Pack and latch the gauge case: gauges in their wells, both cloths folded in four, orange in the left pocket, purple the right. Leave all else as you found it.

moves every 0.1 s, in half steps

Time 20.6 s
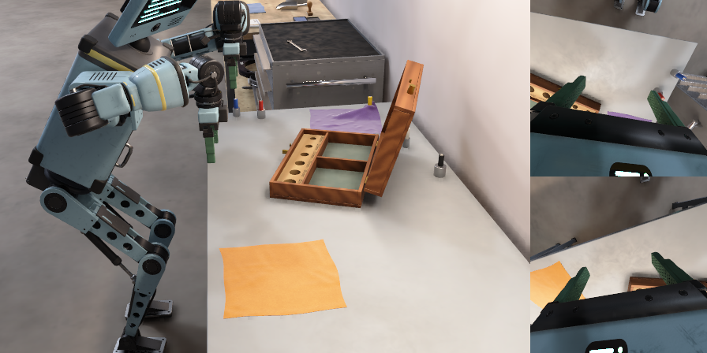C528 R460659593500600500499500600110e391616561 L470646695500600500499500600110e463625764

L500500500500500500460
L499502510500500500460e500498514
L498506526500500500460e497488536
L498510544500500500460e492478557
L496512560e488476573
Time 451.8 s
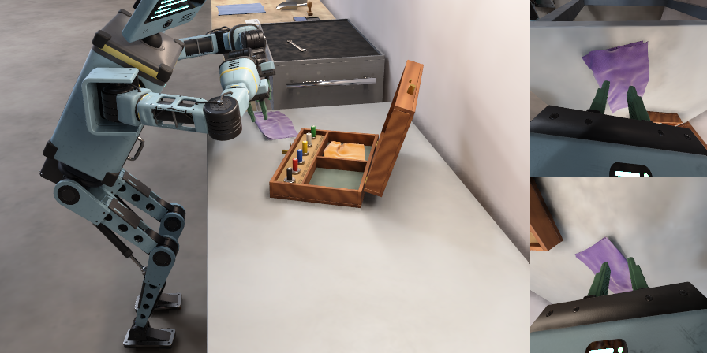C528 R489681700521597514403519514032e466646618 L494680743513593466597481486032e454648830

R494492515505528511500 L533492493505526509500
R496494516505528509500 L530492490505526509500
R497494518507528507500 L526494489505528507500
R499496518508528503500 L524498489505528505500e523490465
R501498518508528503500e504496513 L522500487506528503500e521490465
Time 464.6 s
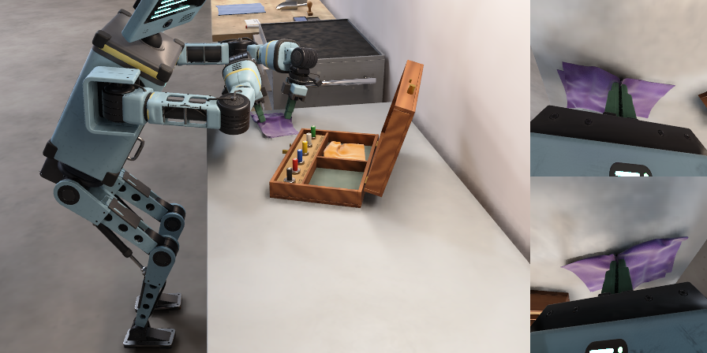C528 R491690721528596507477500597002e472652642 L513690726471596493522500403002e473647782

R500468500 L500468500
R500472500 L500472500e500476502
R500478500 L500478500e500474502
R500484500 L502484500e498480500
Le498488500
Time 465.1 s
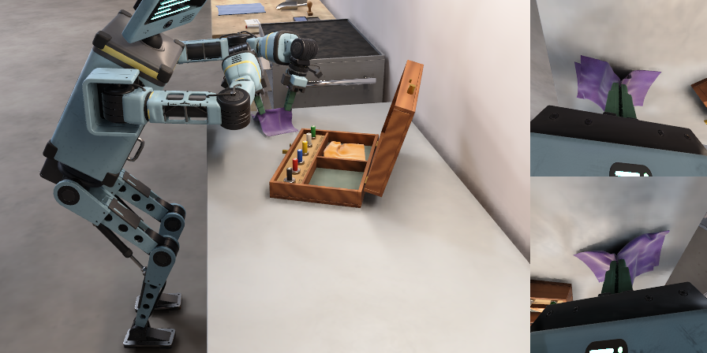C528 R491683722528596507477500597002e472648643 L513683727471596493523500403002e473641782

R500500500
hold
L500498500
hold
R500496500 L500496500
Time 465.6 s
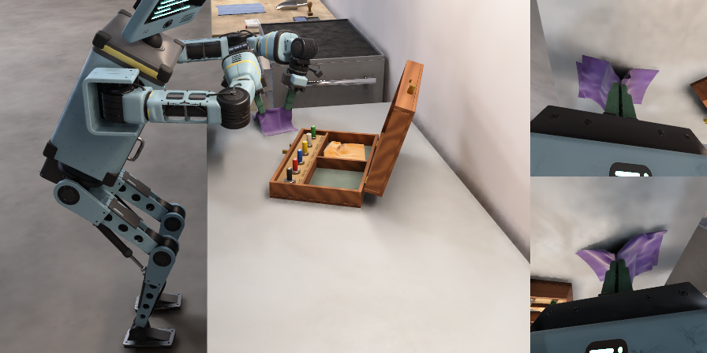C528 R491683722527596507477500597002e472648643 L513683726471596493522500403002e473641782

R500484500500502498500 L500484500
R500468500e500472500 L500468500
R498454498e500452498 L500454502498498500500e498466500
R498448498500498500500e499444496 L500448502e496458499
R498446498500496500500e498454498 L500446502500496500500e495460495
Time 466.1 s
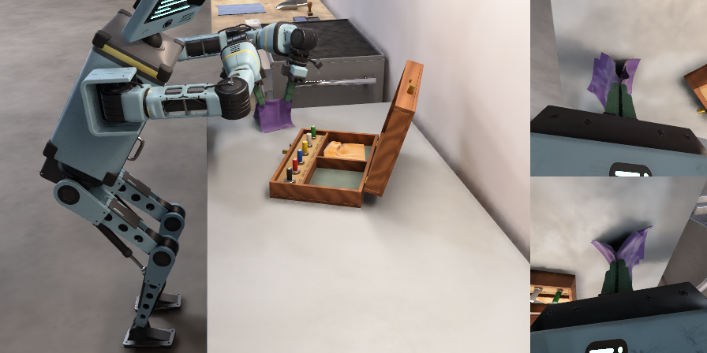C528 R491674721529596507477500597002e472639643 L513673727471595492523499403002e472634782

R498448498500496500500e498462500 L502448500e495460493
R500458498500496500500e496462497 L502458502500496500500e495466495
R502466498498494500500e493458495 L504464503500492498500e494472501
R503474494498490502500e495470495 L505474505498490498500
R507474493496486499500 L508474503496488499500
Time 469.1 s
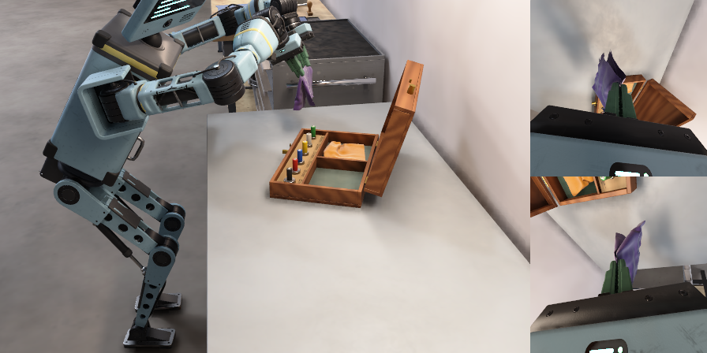C528 R525645704549585517414545523002e467624629 L531645726534585460586455477002e465622804

R528496490497482490500 L515496494497480490500e496486501
R528496490497484492500 L515496494497482490500
R523496491499486492500 L511496495499486492500
R517498494501490494500 L508498497499490494500
R511498495501492496500 L506498499499492496500
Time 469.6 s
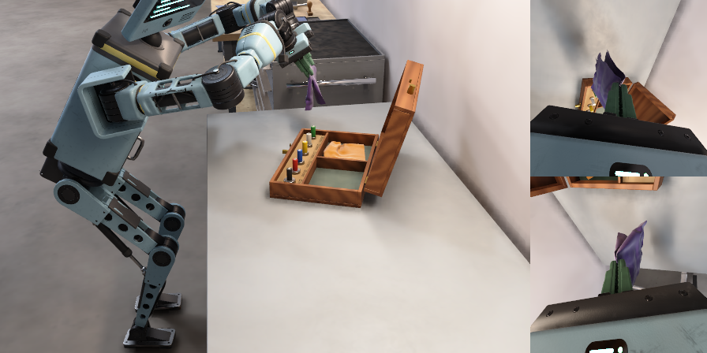C528 R532644702553581524415552510002e467626626 L534644724547581465584447490002e465619804

R504498499498496498500
hold
hold
hold
hold
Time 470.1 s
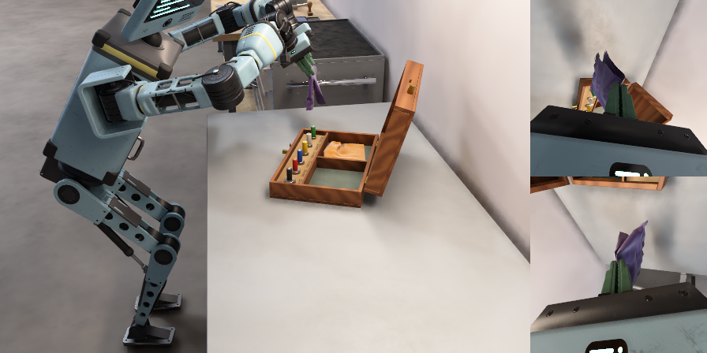C528 R533644702553581524416553508002e467626626 L535644724548581465584447492002e465619804

hold
hold
hold
hold
B500497499
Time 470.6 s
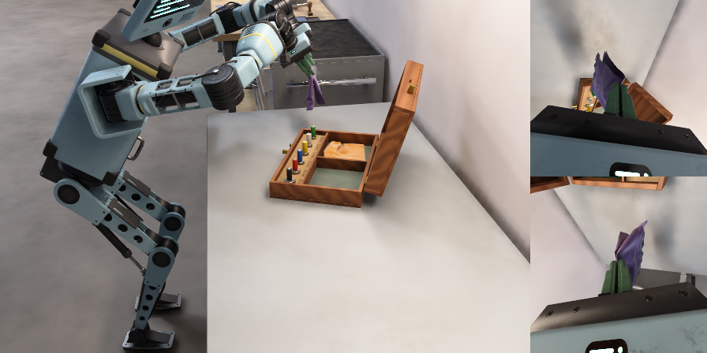C528 R532644702553581524416553508002e467626626 L535644724548581465584447492002e465619804

B501491498
B501484497
L501500494 B501477495
B502472493
B502469493
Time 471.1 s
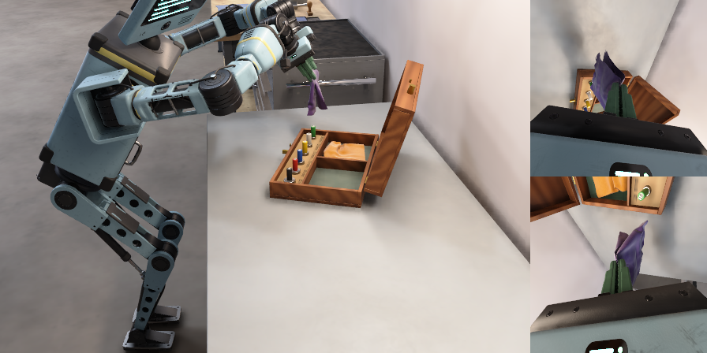C528 R533644690554581523416553510002e466626615 L535644712547581464584447491002e467619793

B502467493
B502467493
B502469493
B502473494
B501478495
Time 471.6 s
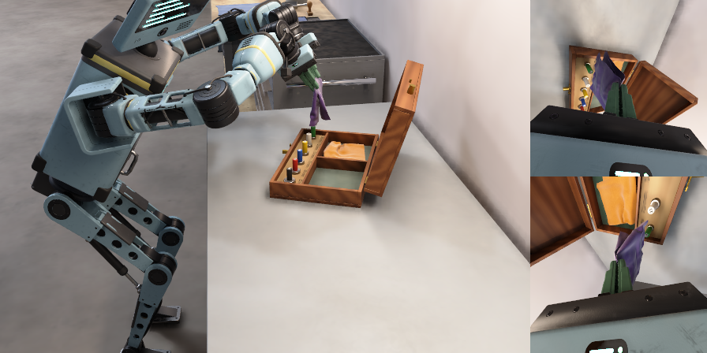C528 R533644666554581522416553512002e464626595 L536644689546581463584447488002e470619773

B501484496
B501490497
R500500502
B502496498
B505490496
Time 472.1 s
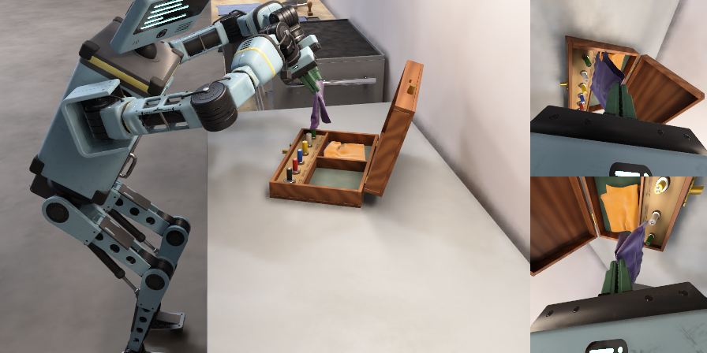C528 R533644661555581521416553513002e464626589 L537644684546580462584447488002e471619767

B509483492
B512477489
B515472487
B517469486
B518467485
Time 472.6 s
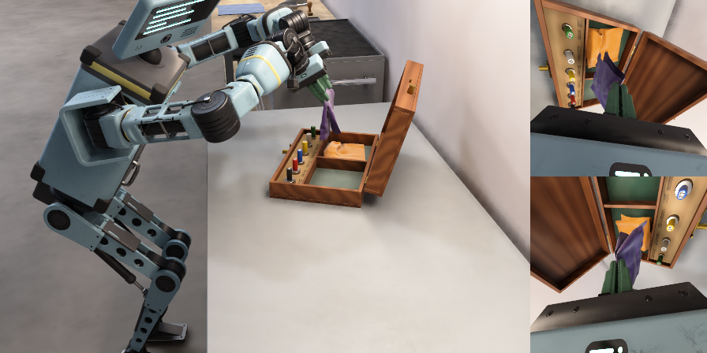C528 R539644639555581519417553517002e466626572 L543644661544581461583447484002e480619749

B519465484
B519464483
B518465483
B517467485
B516471486
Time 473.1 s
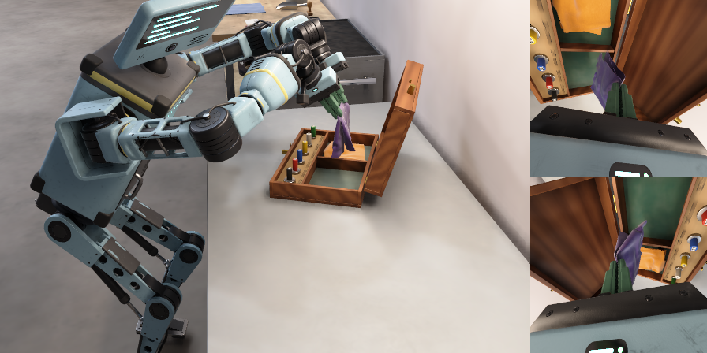C528 R544644612556581516418553521002e468626547 L550644634542581458582447479002e493619723

B514474488
B512479490
B509484493
B505490495
hold
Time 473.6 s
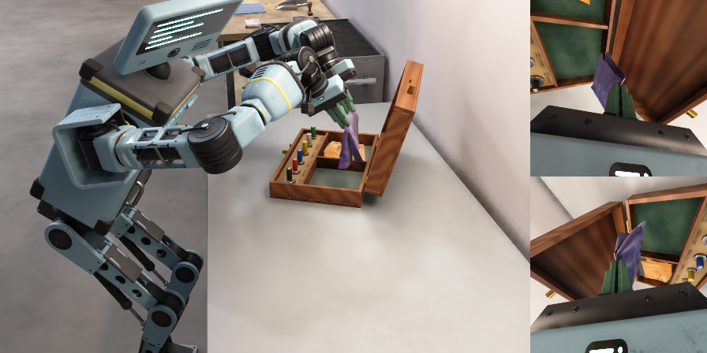C528 R547644594557581514419553524002e468626533 L553644616540581457581447476002e499619708

hold
hold
hold
hold
hold
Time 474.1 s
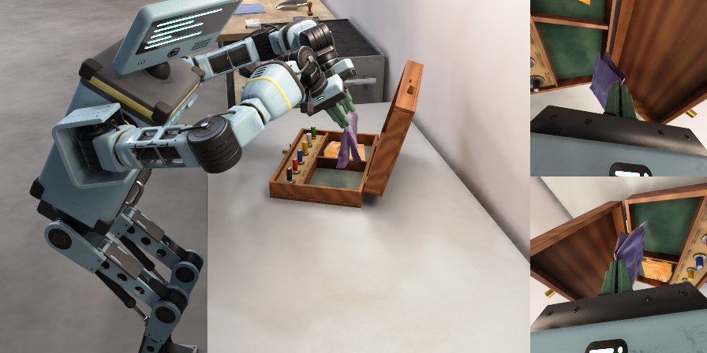C528 R546644595557581514419553524002e468626533 L553644617540581457581447476002e499619708

hold
hold
R500500500 L500500500
hold
hold
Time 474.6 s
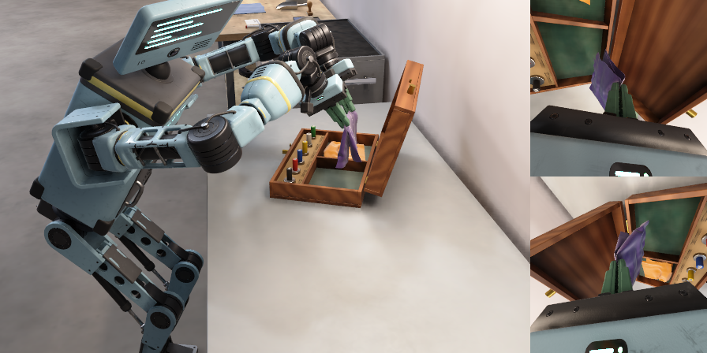C528 R547644595557581514419553524002e468626533 L553644617540581457581447476002e499619708

hold
hold
hold
hold
hold
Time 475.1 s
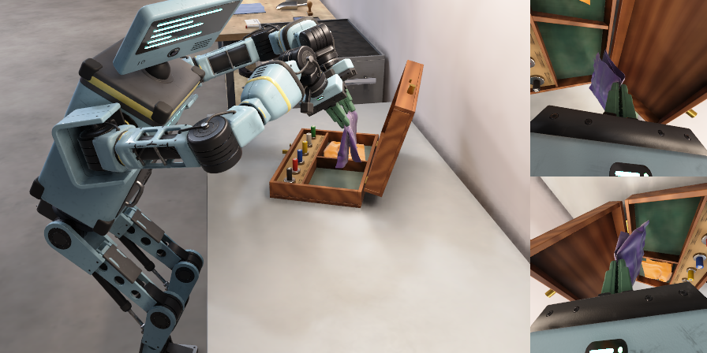C528 R546644595557581514419553524002e468626533 L553644617540581457581447476002e499619708

hold
hold
hold
hold
hold
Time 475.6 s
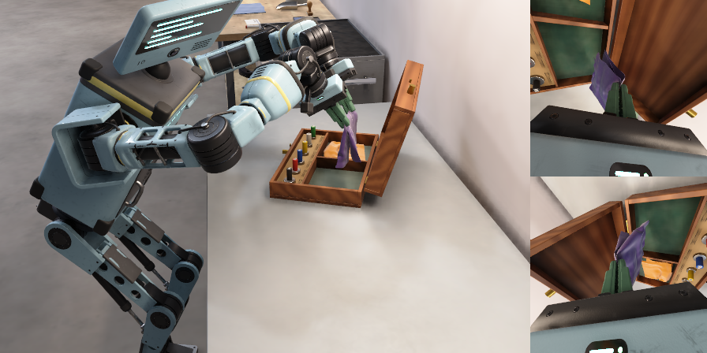C528 R546644595557581514419553524002e468626533 L553644617540581457581447476002e499619708

hold
hold
hold
hold
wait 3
R498506502 L500506502
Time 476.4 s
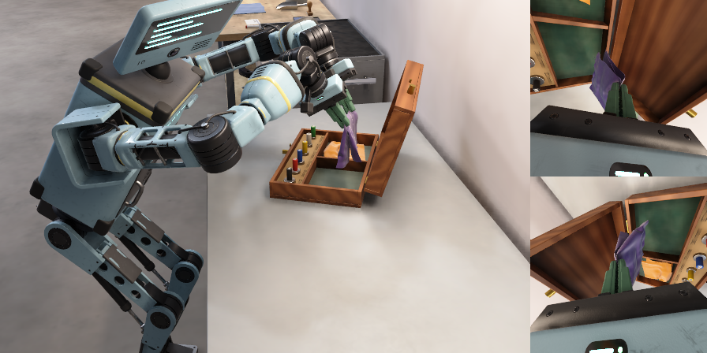C528 R546644595557581514419553524002e468626533 L553644617540581457581447476002e499619708

R495512503 L498514502502498500500
R495518503 L495520503
R495522503 L495522503
R497526504 L497526504500502500500
R498528502 L498528502
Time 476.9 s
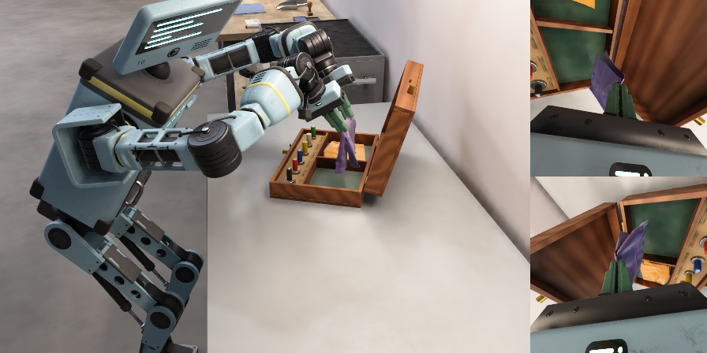C528 R545649596557581514419553524002e468629532 L552649618540581458581447476002e500622710

R498530502500500498500 L498528502500500498500
R498530502 L498528502
R498528502498502498500 L500528502498502498500
R500526502 L500530502
R502528500499500496500 L502530500499500496500
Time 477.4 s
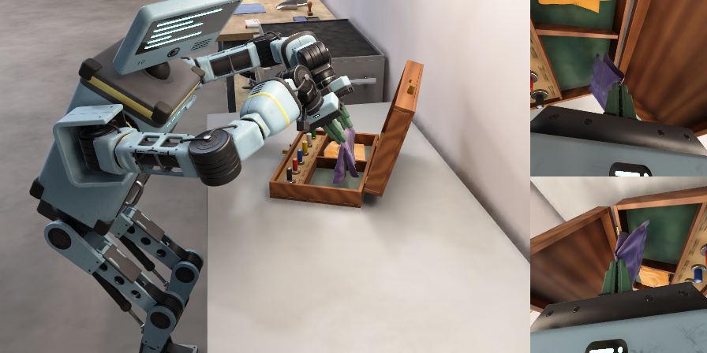C528 R545657597558580513420555524002e468633530 L552657618541580457580446476002e500626712

R504530499499500494500 L505528497499500494500e501508504
R508524497497500492500 L508524497497500492500
R512518498495500489500 L512518498497500490500
R515514496495500489500 L515516496497500490500
R519506493497500490500 L519506493496500487500
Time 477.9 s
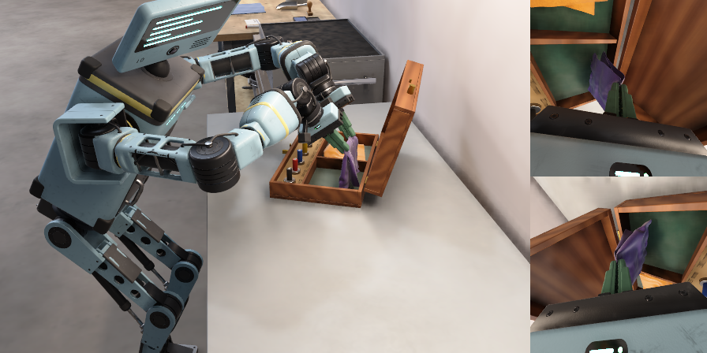C528 R548663596565576510425562523002e467637529 L554663617548576455576439477002e501629713

R521504491497500490500 L521504493495500489500
R523504493497500490500 L523502493497500490500
R519502495497500492500 L519502495497500492500
R513500496497500494500 L515502496
R506500497499500496500 L508500499498498498500
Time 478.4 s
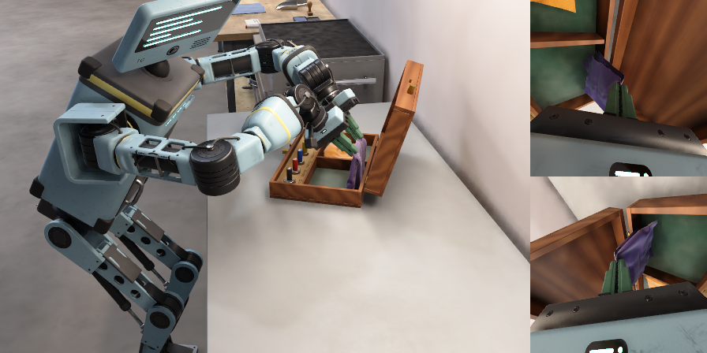C528 R553664594571570509430568521002e467638529 L560664616553570453570432478002e501631712

hold
hold
L500500500
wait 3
R498504500 L498504502500502500500
R496508499502500502500 L494508503502504500500
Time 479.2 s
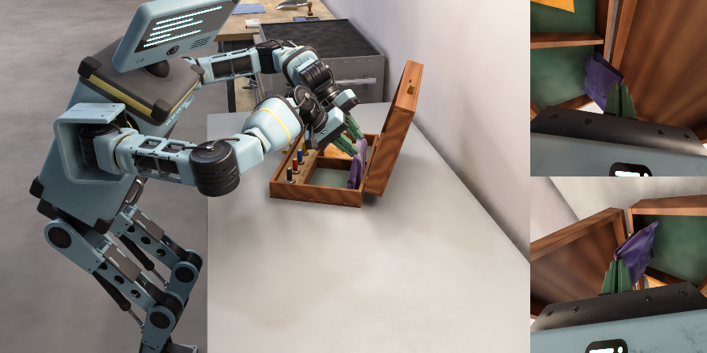C528 R553664594571570509430568521002e467639529 L559664616554570453570432478002e501631712

R494512501 L492510503
R492512503501500504500 L489512505502498502500
R487512504501498506500 L487512506501498504500
R483510506501498506500 L485512506503500506500
R481510505503500508500 L481510505503500510500
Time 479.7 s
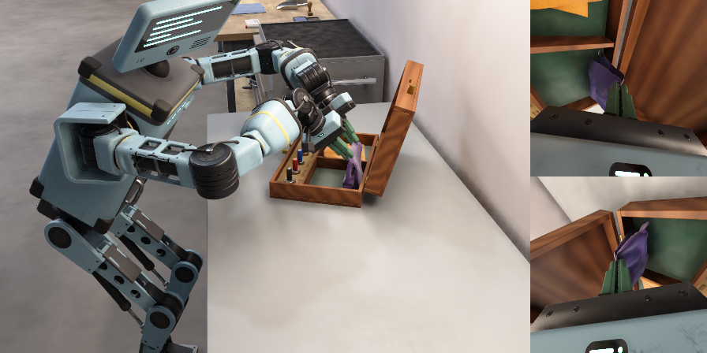C528 R549667595567573511427564522002e467640528 L556667617551573454573435477002e501632714

R481510503503502510500 L481510505503500510500
R481510503503500510500 L481510505503500510500
R483510506503500510500 L483510506505500511500
R483512504503500510500 L483510506505500509500
R483512506503500510500 L483512506503500508500
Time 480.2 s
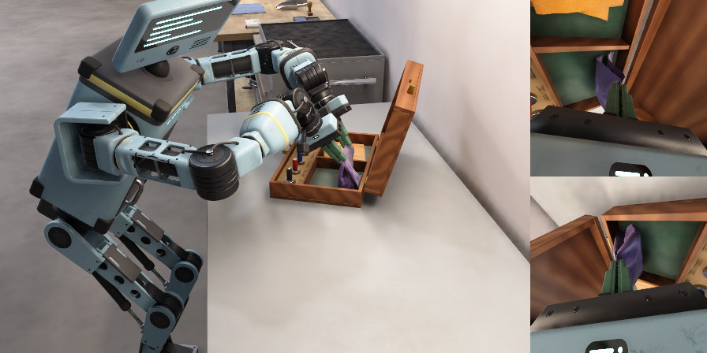C528 R545670596560579513421556524002e467641528 L551670618544579456578443475002e501632714

R483514506503500508500 L483514506503500510500
R485514506503500508500 L485512506503500510500
R487512504503500508500 L487512504503500508500
R488510502503500508500 L487512504503500506500
R490510503501500506500 L490508503503500506500
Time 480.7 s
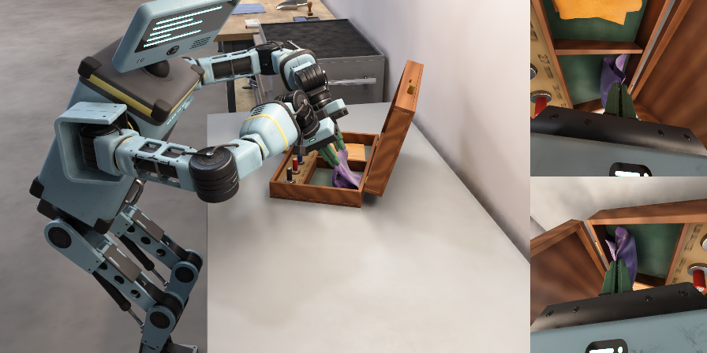C528 R541674598554583515417549525002e467642528 L547673619537583458583450474002e501633715

R494506501501500504500 L494506503
hold
hold
R500500500
hold
Re502508500 Le502508500
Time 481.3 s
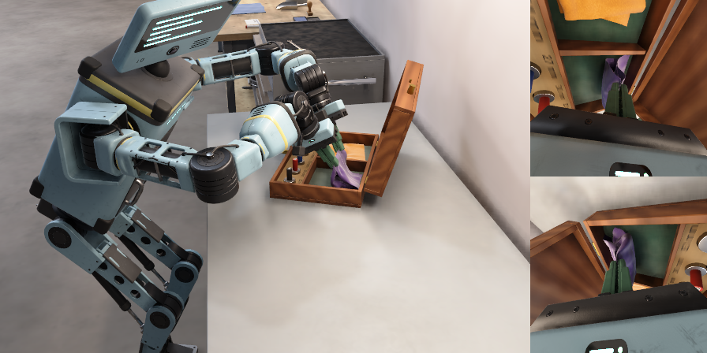C528 R540674598553584515416548525002e467642528 L546674620536584459583451474002e501634715

R496502501500498502500 L496502501499498504500
R490504503499498504500 L490508503501496506500
R485506504499500506500 L487506504503498506500
R481514505501500510500 L483514506503500508500
R479516507503500510500 L481516505503500510500
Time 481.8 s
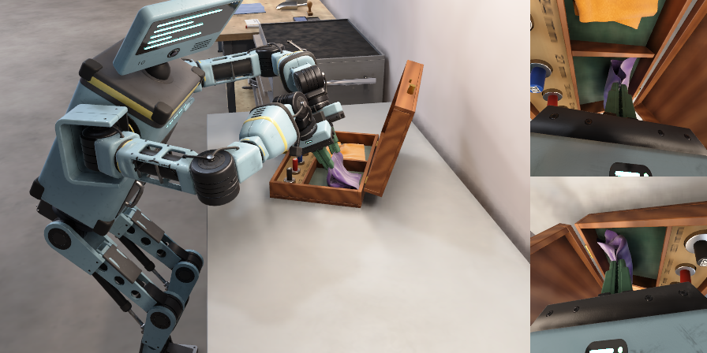C528 R537676599548586516413543525002e467644528 L543676621531586460587457475002e501635715

R479516507505502511500 L481516505504502513500
R479516505504502513500 L481516505504502513500
R481516505504500513500 L481518505504500513500
R481518505504500513500 L481520507504500513500
R481520505504500513500 L483520506504500513500
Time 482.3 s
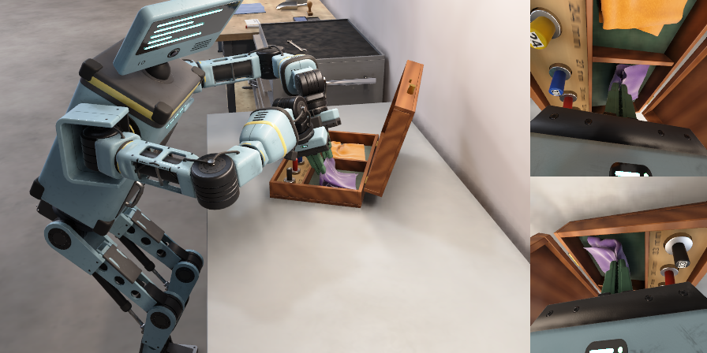C528 R531681600538591519409532527002e467646528 L538681622521591463591468473002e501637715

R483522506504500515500 L483520506504500513500
R485522504504500515500 L483520504504500513500
R487522504504500513500 L485522504504500513500
R490522503504500513500 L489524505504500513500
R494522503504500513500 L492524503504500513500
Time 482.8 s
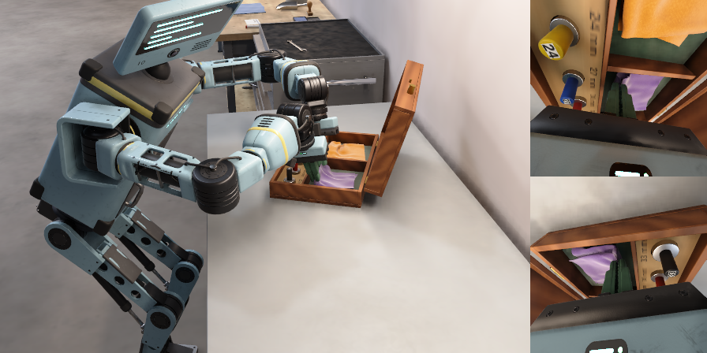C528 R528687601526594522406519528002e467650529 L534687623509594466594480472002e502640714

R496520501503500510500 L496520501505500511500
R496516499501500508500 L498516502503500508500
R498510500501500504500 L498510500
R500506500502500502500 L500506500500500502500
L500502500
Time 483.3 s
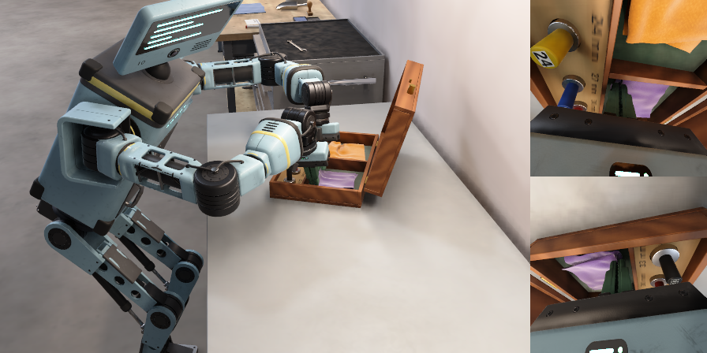C528 R527690602521595524405514528002e468652530 L534690623504595468595486471002e502642712

hold
hold
R498500500500500500514 L500500500502500500515
R500500500500500500511 L500500500502500500511
R500500500 L500500500500500500500
hold
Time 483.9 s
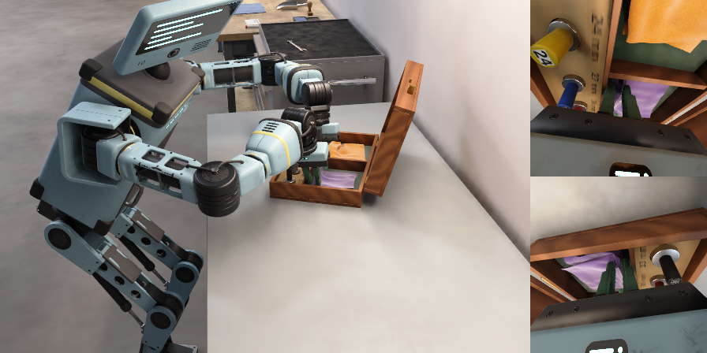C528 R527690602521595524405514528013e468652530 L534690623504595468595486471013e502642712

hold
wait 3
R500496500 L500496500e500490500
R500492500500498502500 L500490500502498502500
R500486500501498504500 L500484500501498504500
R500482500501500504500 L500480500501500504500
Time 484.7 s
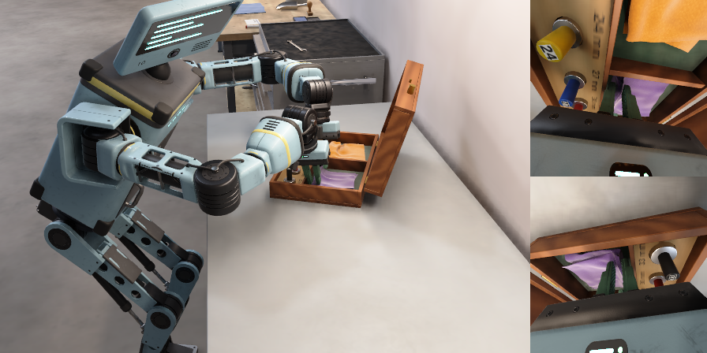C528 R527688602520595524405512528013e468651530 L534688623503595469595488472013e502640711

R498478502501500504500e504482503 L498478502501502506500
R498476502501500506500 L498474500501502506500
R500476502501502506500 L500474500503500506500
R500478502503502506500 L500478500
R500482500 L500484500501500504500
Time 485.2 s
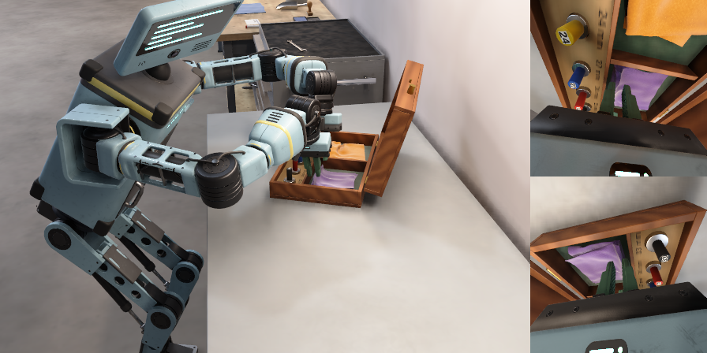C528 R527682602515595526405507529013e469647531 L534682623498596470596493471013e502637709

R500486500500500502500 L500488500
R500492500500500502500 L500492500
hold
R500500500
hold
hold
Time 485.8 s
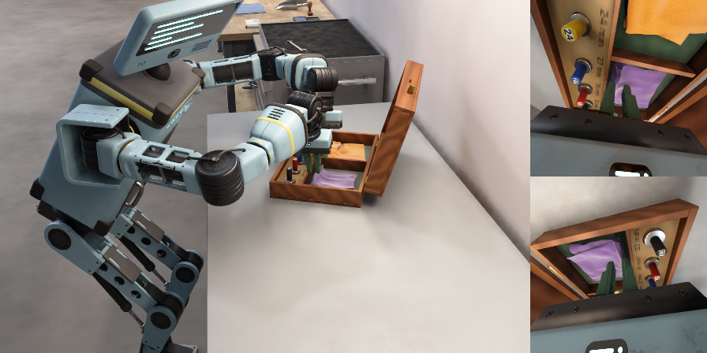C528 R527680602513596526404505529013e469646532 L534680623497596471596494471013e502637708

R500504500502500502493 L500502500501500504493
R498506498503500506500 L500506500501502508500
R496510497503500508500 L498510500503502508500
R496510497503500508500 L498512502503500508500
R496512499503500510500 L496512499503500510500
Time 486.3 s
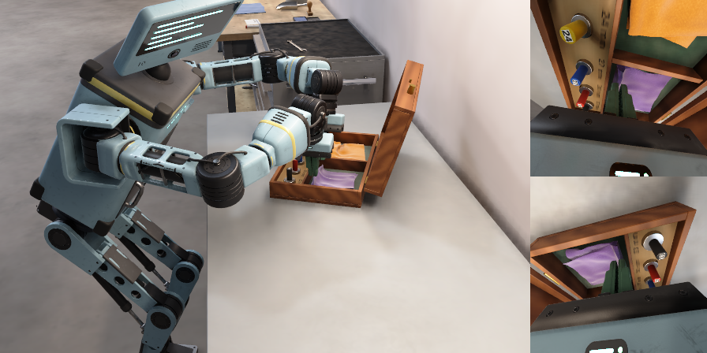C528 R526682601507596528404499529002e469648532 L533682624490596472596502471003e503638706

R496512499503500510500 L496512499503500510500
R498512500503498510500 L496512499505500511500
R498510498503500508500 L498510500503500508500
R498508500503500506500 L500508500503500506500
R498506500501500504500 L498506500501500504500
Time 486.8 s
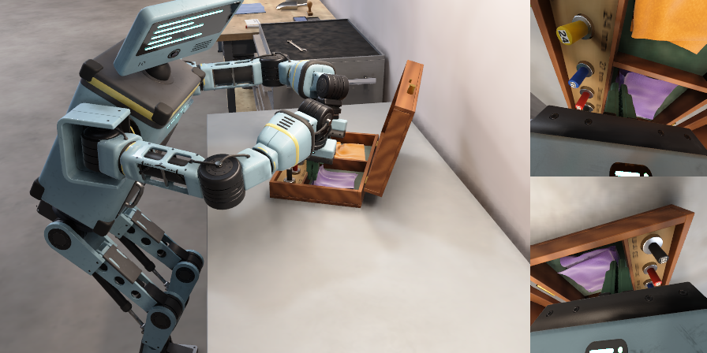C528 R525685601499595531405490528002e470650534 L533685623482595475595511471003e503640703

hold
hold
hold
R500502500 L502502500
R500508498 L502506500
R502512498 L500510500
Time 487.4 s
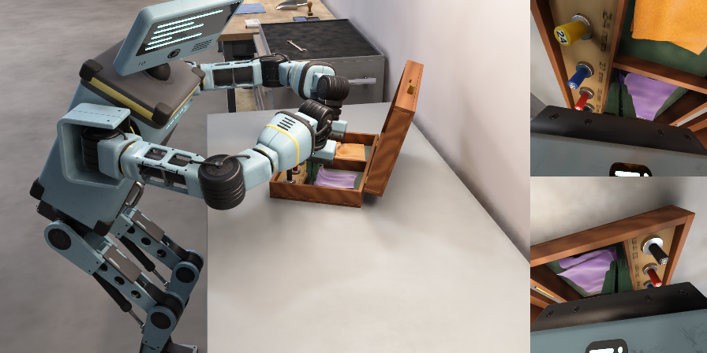C528 R525686601499595530405490528002e470650534 L533686623482595475595511471003e503641703

R502512500 L500510500
R500510500 L500510500e500498500
R500510500 L500512500
R500510498 L500510500
R500512500 L502512500
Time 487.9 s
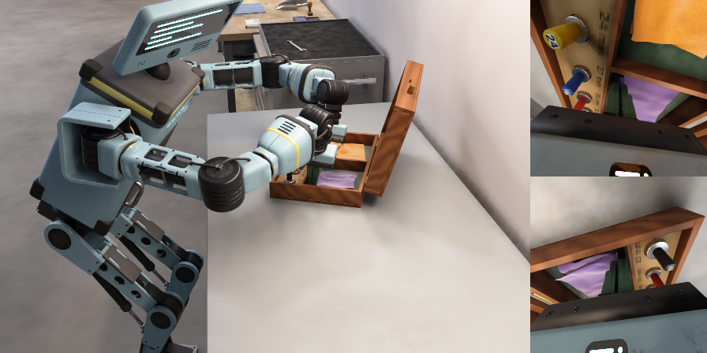C528 R526689601499595530405490528002e470652534 L532689623481595475595511471003e503641703

R500510500 L502510500
R502512500 L500512500
R502510498 L500512498
R500510500 L502512500
R500510500 L502510500
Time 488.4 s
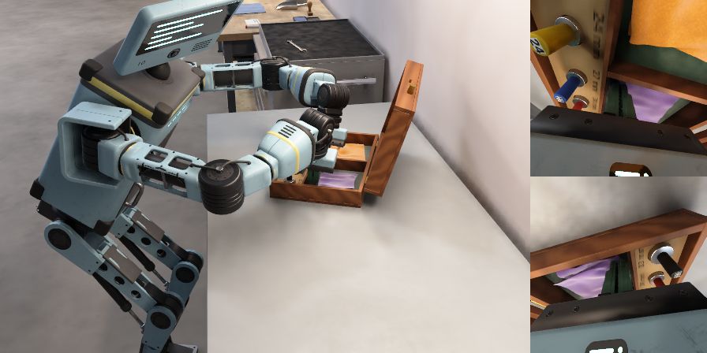C528 R526692601499595530405490528002e470653534 L533692623481595475595511471003e503643703

R500512500 L502510500
R500512498 L500508500
R502500500500500500500 L502500500
R500500500 L502500500
L500502500
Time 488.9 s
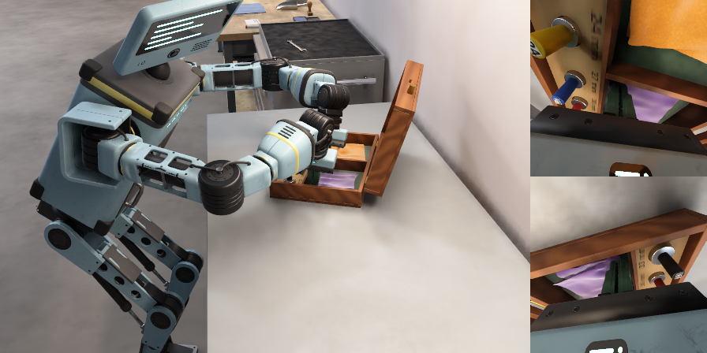C528 R526692601500595531405490528002e470653534 L533692623482595475595511471003e503643703

R500502500
hold
hold
R500500500500500502500 L500498500
R500488500 L500484500
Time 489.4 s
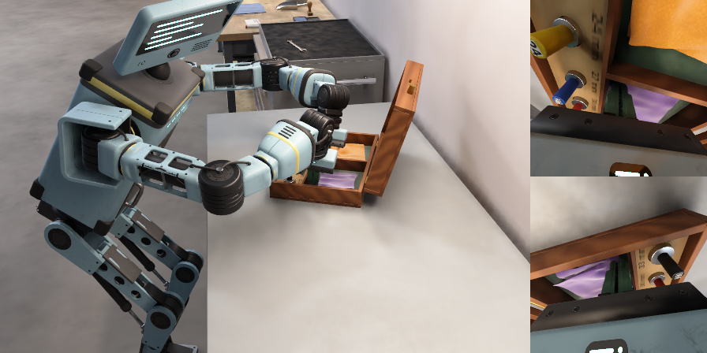C528 R526692601499595531405489528002e470653534 L533692623481595475595511471003e503643703

R500470500 L500466500
R500452500 L500448502
R502442500500500500532 L497438508
R510442501502504498500 L493434523
R516446500505510495500 L485436538e493466537
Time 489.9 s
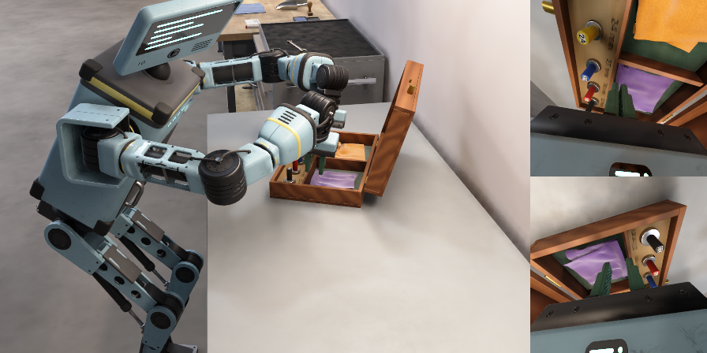C528 R527679601500595532405490531033e471648535 L532677627482595475595511471003e503637705

R518452503509516491500 L479444550e491470549
R520458503512522490500e494486487 L472458553500498502525e488480555
R522462501512524490500 L476478543502486502500
R526452502512524488500 L484484528502476500500
R526460500512524490500 L484498524504470501500
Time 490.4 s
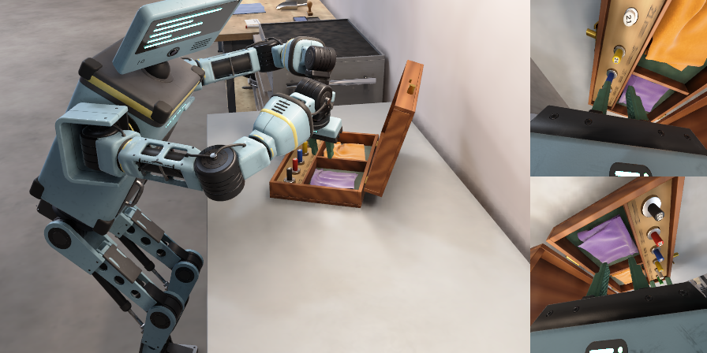C528 R533667602517590540413495549034e469643532 L526668638485595474598511483028e500632718

R528456500512522490500 L485496520504468499500
R526454500512522490500 L485500520504468499500
R526452502512524488500 L485502522502470500500
R528454502512524488500 L483502522502470500500e485490534
R528456500512524488500 L481500522502468498500
